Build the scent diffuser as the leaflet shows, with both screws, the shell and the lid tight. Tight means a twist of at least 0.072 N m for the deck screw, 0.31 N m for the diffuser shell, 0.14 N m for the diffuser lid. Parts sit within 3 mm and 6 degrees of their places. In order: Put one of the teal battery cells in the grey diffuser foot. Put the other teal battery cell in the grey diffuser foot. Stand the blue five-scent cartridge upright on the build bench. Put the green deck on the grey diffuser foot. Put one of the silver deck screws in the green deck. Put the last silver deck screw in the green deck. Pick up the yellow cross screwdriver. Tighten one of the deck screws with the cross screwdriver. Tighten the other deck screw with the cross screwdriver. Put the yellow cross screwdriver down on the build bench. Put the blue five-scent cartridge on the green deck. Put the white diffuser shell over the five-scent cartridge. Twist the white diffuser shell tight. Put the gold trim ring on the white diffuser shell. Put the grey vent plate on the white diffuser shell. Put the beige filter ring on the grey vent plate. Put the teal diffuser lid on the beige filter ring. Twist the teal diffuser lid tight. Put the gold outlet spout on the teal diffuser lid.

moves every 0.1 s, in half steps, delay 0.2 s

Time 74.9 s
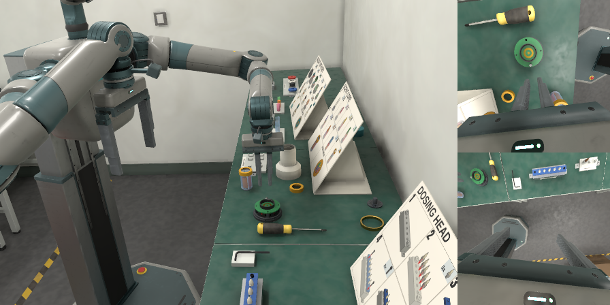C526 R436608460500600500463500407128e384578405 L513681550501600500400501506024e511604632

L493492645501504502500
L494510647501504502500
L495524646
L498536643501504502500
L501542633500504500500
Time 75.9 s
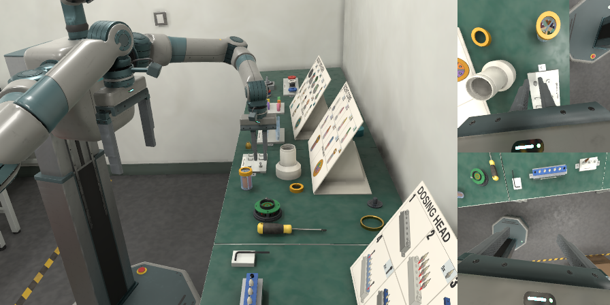C526 R436607461500600500463500407128e384578405 L513686602500600500401500511024e494599681

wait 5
L497498499
hold
hold
hold
L497506499
L496514500e505502491
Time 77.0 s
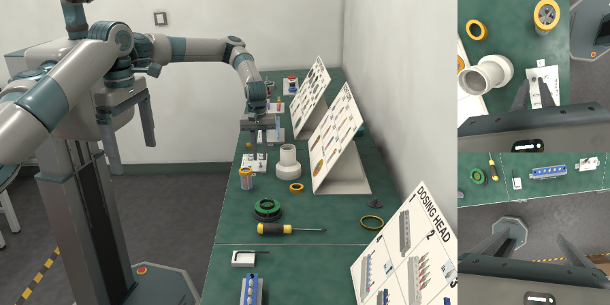C526 R436607461500600500463500407128e384578405 L513687604500600500401500511024e492599684

L496526500
L498530501500502500500
L498526501
hold
L500506500
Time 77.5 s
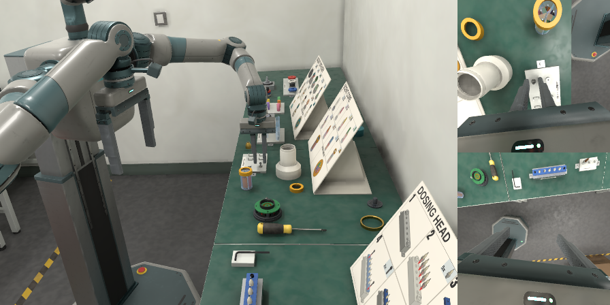C526 R436607460500600500463500407128e384578405 L513691604500600500401500511024e493600684

hold
hold
hold
L498498501500500500476
hold
hold
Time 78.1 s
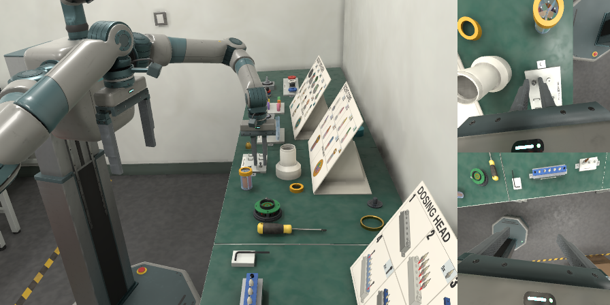C526 R436607461500600500463500407128e384578405 L513693604500600500401500512024e493601683

hold
L498494501
L498490501
L498478501
L499466503
L501462502
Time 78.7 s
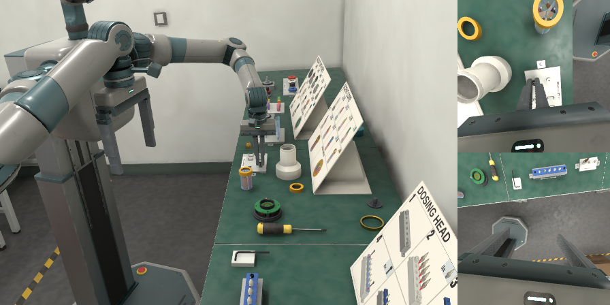C526 R436607461500600500463500407128e384578405 L513692604500600500401500512008e493600683

L501468502
hold
hold
hold
L498496501
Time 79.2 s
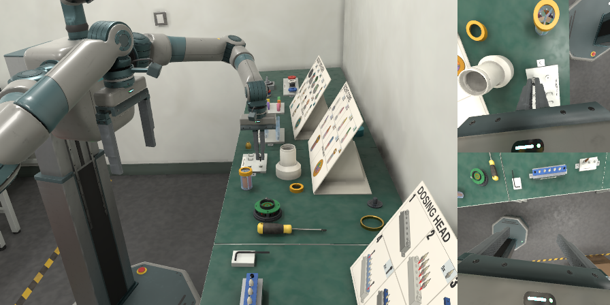C526 R436607461500600500463500407128e384578405 L513687604500600500401500512008e492598684

hold
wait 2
L499498492
L498498479
L498494451500498500500
L496492424
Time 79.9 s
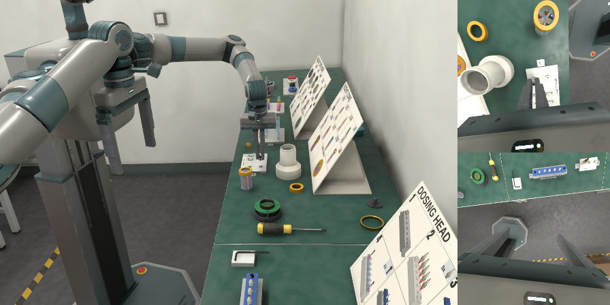C526 R436607461500600500463500407128e384578405 L513686604500600500401500512008e493598684

L493490395500498500500
L492490376500498500500e557516389
L492488366499496498500
L492486361
L495484358
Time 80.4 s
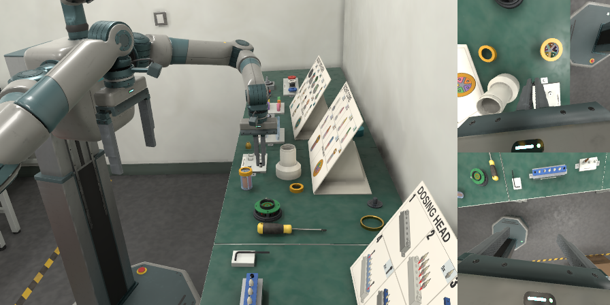C526 R436607460500600500463500407128e384578405 L512685586499600500401499510008e500601671

L497482357499498498500
L501482356500496500500
L505482354e526502354
L505484354e520500354
L503486355497498499500e512498356
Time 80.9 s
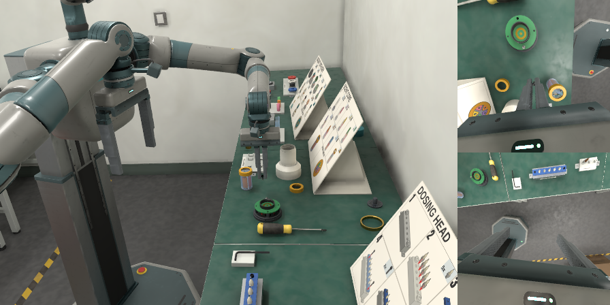C526 R436608460500600500463500407128e384578405 L512682558500600501400500508008e509603645

L496490355497498499500
L495490358497496499500
L493494380
L496496409
L498496445
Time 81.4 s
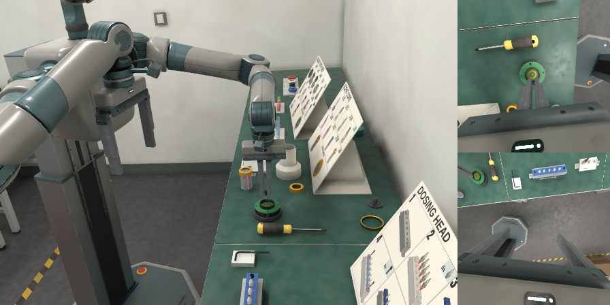C526 R436608460500600500463500407128e384578405 L513680528499600501400499506008e512603616

L500496472
hold
hold
hold
L498498501
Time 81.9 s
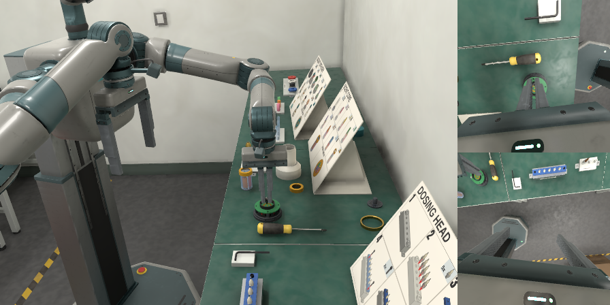C526 R436608460500600500463500407128e384578405 L512680519500600500400500506008e510604604

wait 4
L500498504
hold
L500498504
hold
hold
L498502505
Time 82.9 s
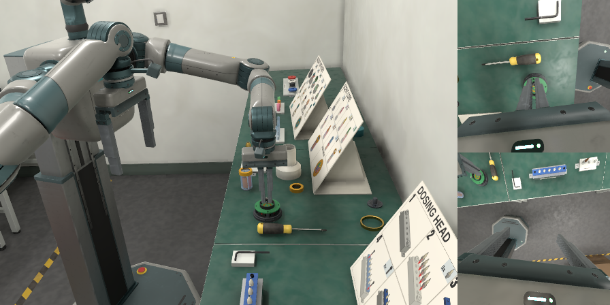C526 R436608460500600500463500407128e384578405 L512680518500600500400500506008e510604604

L498508505
L498518505500498500500
L500528506
L500532506500496500500
L500532504
L499528503
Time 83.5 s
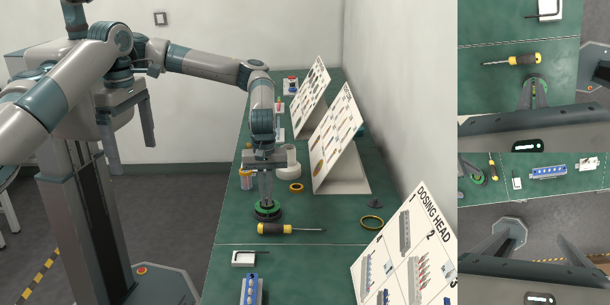C526 R436608460500600500463500407128e384578405 L512682519500600500400500505008e510605604

L498522501
L499514503
L499508503
hold
L499508503500500500500
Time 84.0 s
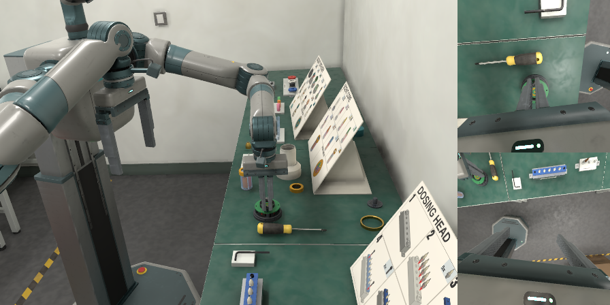C526 R436607460500600500463500407128e384578405 L513687519500600500400500504008e509608604

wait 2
L499504503
L499500503
L500502504
L498504507
L499506509
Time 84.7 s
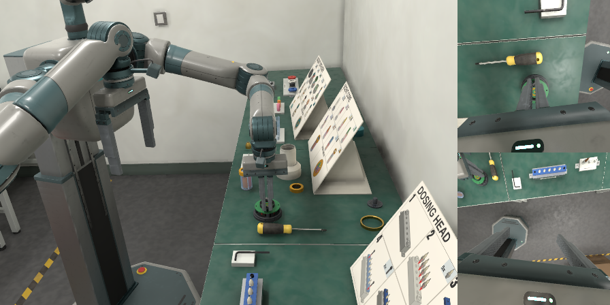C526 R436608460500600500463500407128e384578405 L513687519500600500400500504008e509608603

L499510509
hold
hold
hold
L498504507
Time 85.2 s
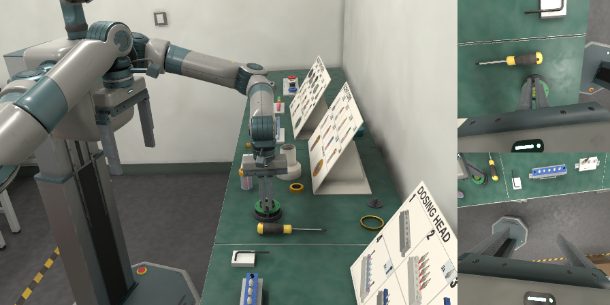C526 R436607460500600500463500407128e384578405 L513687519500600500400500504008e509608604

L498498507
L500500504
L498504501
L497506499
L497510499
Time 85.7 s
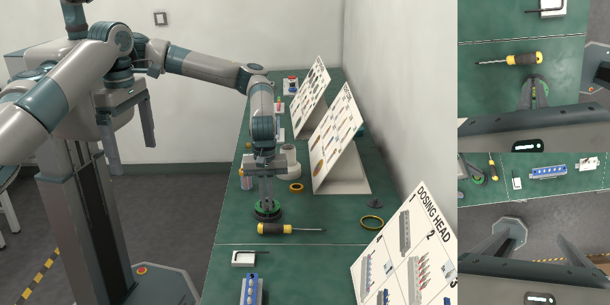C526 R436608460500600500463500407128e384578405 L513687520500600500400500504008e509608604

L497510499
hold
hold
hold
hold
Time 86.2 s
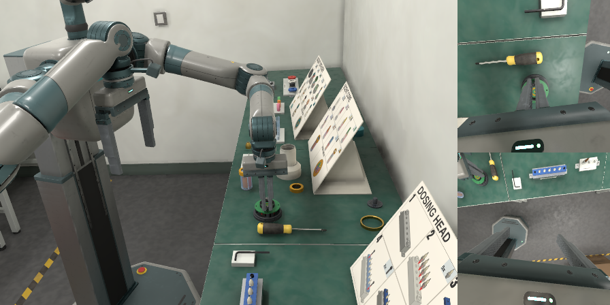C526 R436607460500600500463500407128e384578405 L513687519500600501400500504008e509608603

hold
L497504503
L499500503
L500502504
L500504506
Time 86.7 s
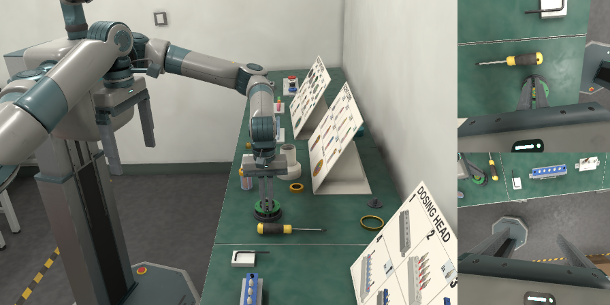C526 R436608460500600500463500407128e384578405 L513687519500600500400500504008e509608603

L502506506
L502508506
hold
hold
L501502504e500494496
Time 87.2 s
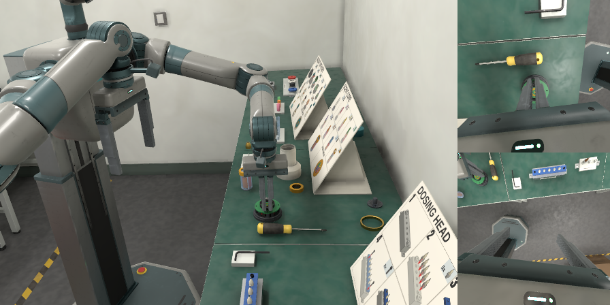C526 R435607460500600500463500407128e384578405 L513687519500600500400500504008e509609604

L500498504
L498500505
L493502505
L493506505
L493508505
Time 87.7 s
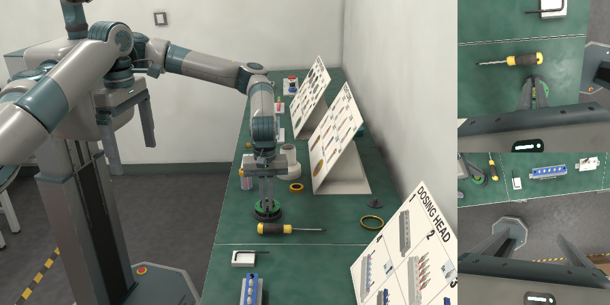C526 R436608460500600500463500407128e384578405 L513687519500600500400500504008e509608604

hold
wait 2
L496502506
L498498507
L500498511
L501500513
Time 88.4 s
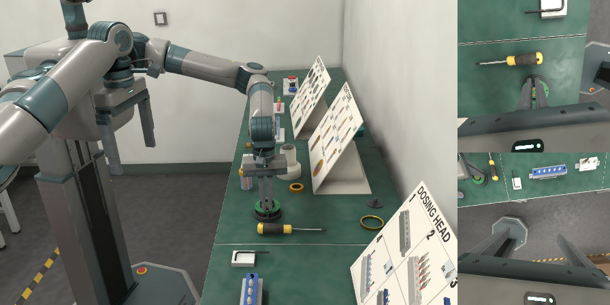C526 R436608460500600500463500407128e384578405 L513687519501600500400501504008e509608604

L501504513
L499508509
hold
L498508505
hold
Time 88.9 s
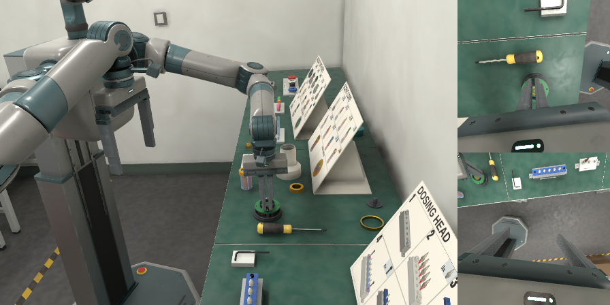C526 R436607460500600500463500407128e384578405 L513687520500600500400500504008e509608605

hold
L498502505
L497496503
L497498499
L497500493
L498504490
L499508492
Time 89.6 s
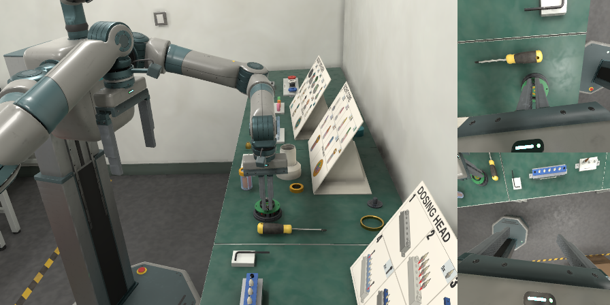C526 R436608460500600500463500407128e384578405 L513687520500600500400500504008e509608605

hold
hold
hold
L499508503
hold
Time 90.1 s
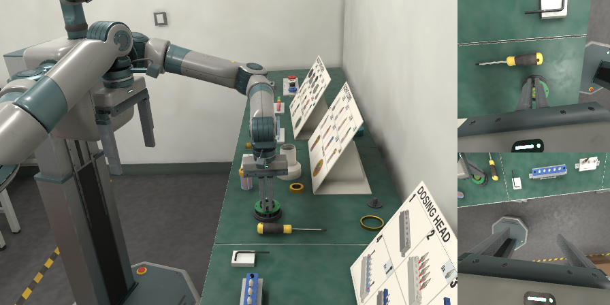C526 R436607460500600500463500407128e384578405 L513688519500600501400500504008e509608603

hold
L500500504
L500496504
L501496508
L503500512
L503504512
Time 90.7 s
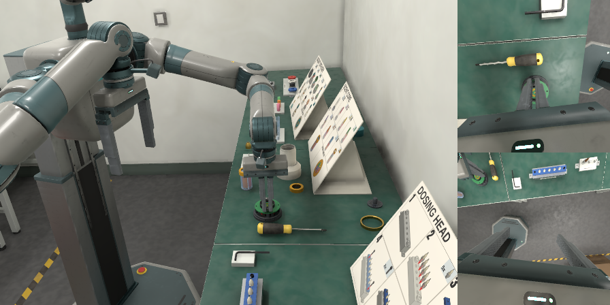C526 R436608460500600500463500407128e384578405 L513688519500600500400500504008e509608603

L502508510
hold
hold
hold
L500502506
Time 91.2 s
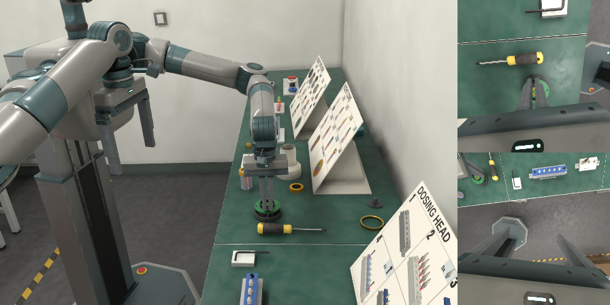C526 R436607460500600500463500407128e384578405 L513688519500600500400500504008e509608604

L501496504
L501498502
L499500498
L499504498
L497506499
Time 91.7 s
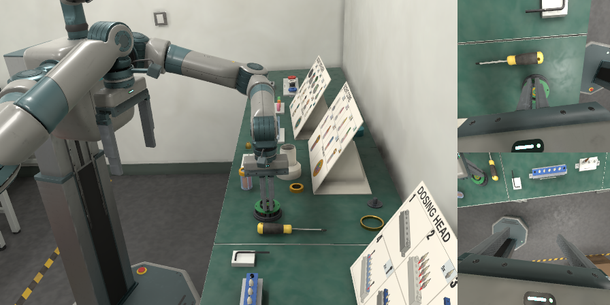C526 R436608460500600500463500407128e384578405 L513688519500600500400500504008e509608604

hold
hold
hold
hold
hold
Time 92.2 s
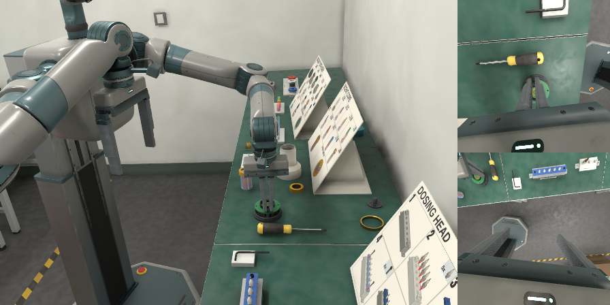C526 R436608460500600500463500407128e384578405 L513688519500600500400500504008e509608603

L497500503
L497492503
L497478503
L496460501
L496444501
L496440501
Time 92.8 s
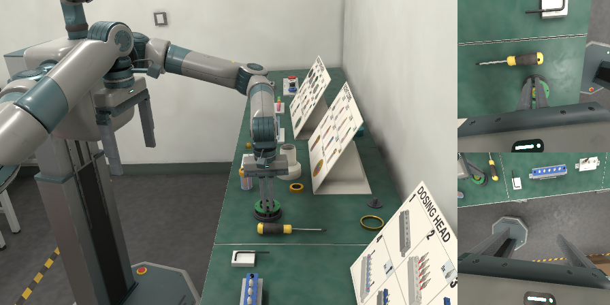C526 R436608460500600500463500407128e384578405 L513687519500600500400500504008e509608603

L498452501
L501468502
L501484502
hold
hold
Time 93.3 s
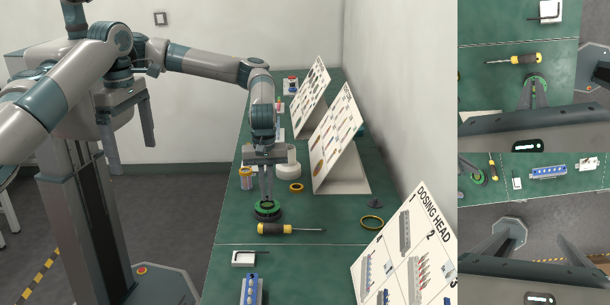C526 R436607460500600500463500407128e384578405 L513678519500600500400500504008e510603604

hold
L498506501e500498494
L499516498
L498532494
L495542493
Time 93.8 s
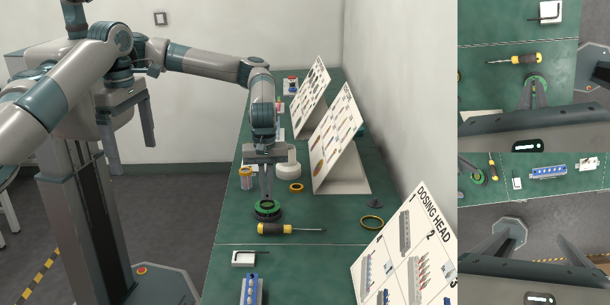C526 R436608460500600500463500407128e384578405 L513677519500600500400500504008e510603604

L496544495
L497538497
L497526499
L498516501
L499508503
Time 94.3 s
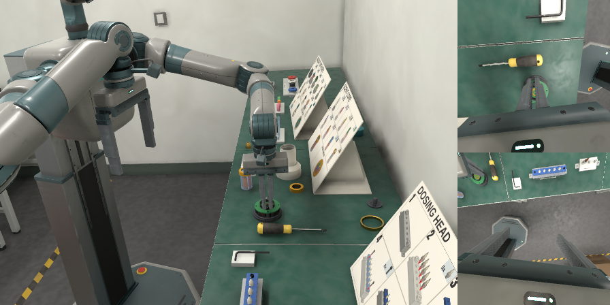C526 R436608460500600500463500407128e384578405 L513685517500600500400500504008e509606602

hold
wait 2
L499500503
hold
L499502503
L499504503
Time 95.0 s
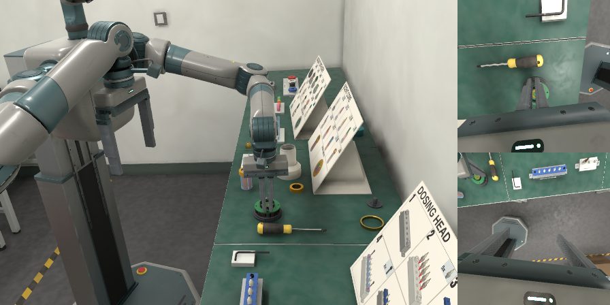C526 R436608460500600500463500407128e384578405 L513687517500600500400500504008e509608602

hold
L501502502
L501500502496500500500
L500500500491500499500
L499498503483500500500
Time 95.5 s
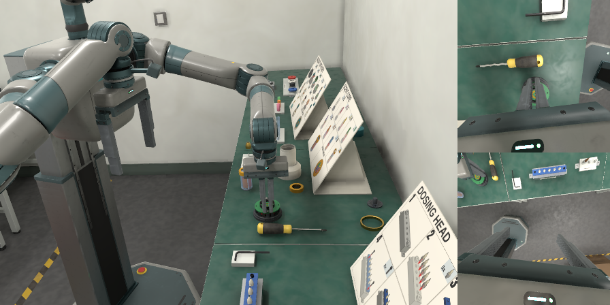C526 R436608460500600500463500407128e384578405 L513688517500600500400500504008e508608602

L499498503477500501500
L500498506468500502500
L498498507464500501500
L498498507462500502500
L498496505462500502500
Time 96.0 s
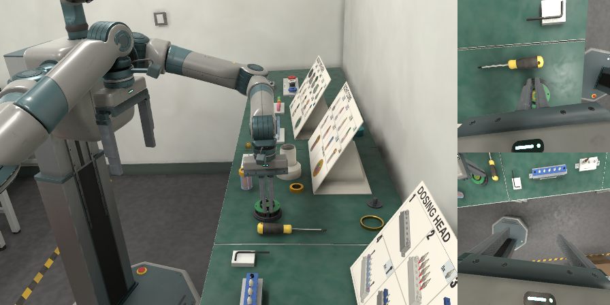C526 R436608460500600500463500407128e384578405 L513688517500599489400500504008e509610609

L498496505464500501500
L498496505464500501500
L498498505468500502500
L498498507473500502500e486520557
L500498506481500501500
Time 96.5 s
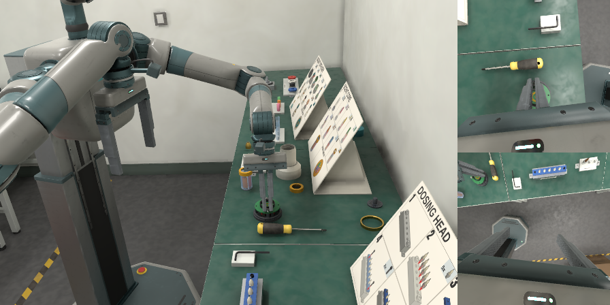C526 R436608460500600500463500407128e384578405 L513688518499594465400500504008e507617627

L500498504487500499500
L500502504
L500504504497500499500
hold
hold
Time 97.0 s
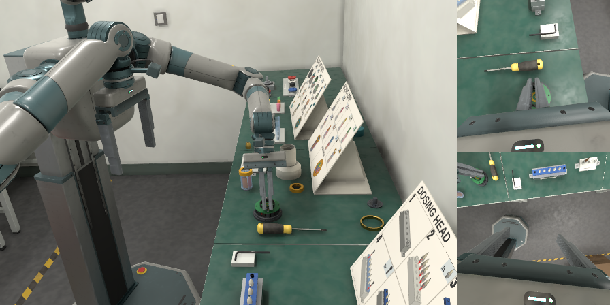C526 R436608460500600500463500407128e384578405 L513688518498588452400500504008e505620635

hold
hold
L499500503
L499500503500500500515
L499500503500500500508
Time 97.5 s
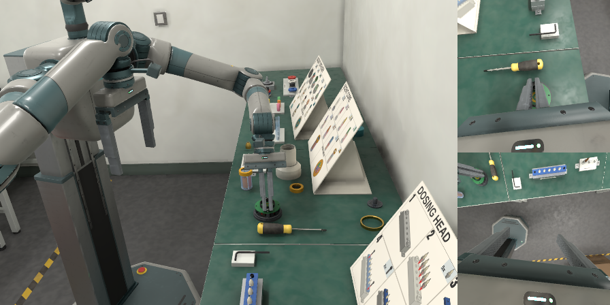C526 R436608460500600500463500407128e384578405 L513689519498588452400500504008e505620636

hold
hold
hold
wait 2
L499490503
L497484503
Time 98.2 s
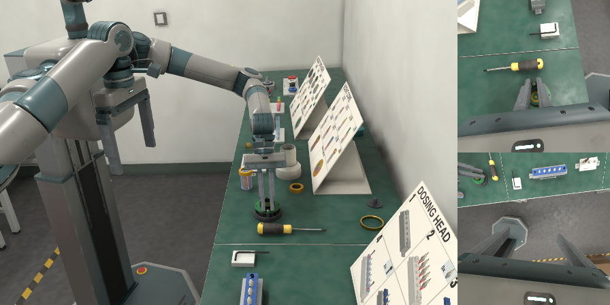C526 R436608460500600500463500407128e384578405 L513689519498588452400500504016e505620636

L497482503
L499482503
L499486503506500500500
L499488503515500500500
L499488503528500500500
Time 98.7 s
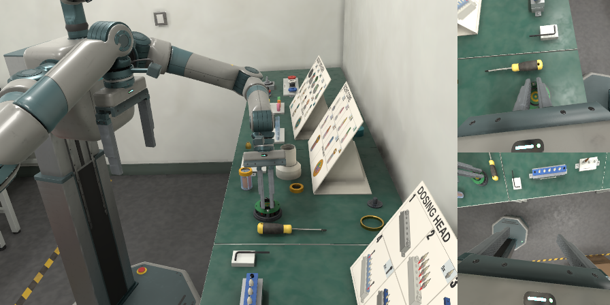C526 R436608460500600500463500407128e384578405 L513686519498588452400500504016e505619636

L499486503538500498500
L497482503544500498500
L498482505549500498500
L498480505551500497500
L498480507549502498500
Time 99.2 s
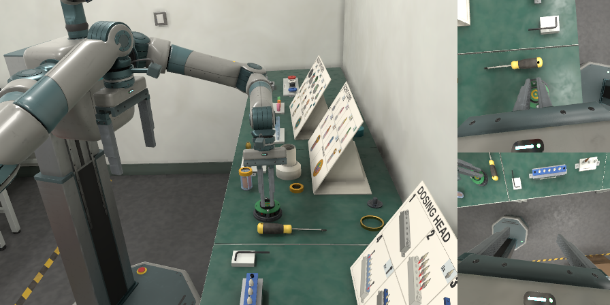C526 R436608460500600500463500407128e384578405 L513684519499596472400500504016e509613625

L498482505538502498500
L500486504527500498500
hold
hold
hold
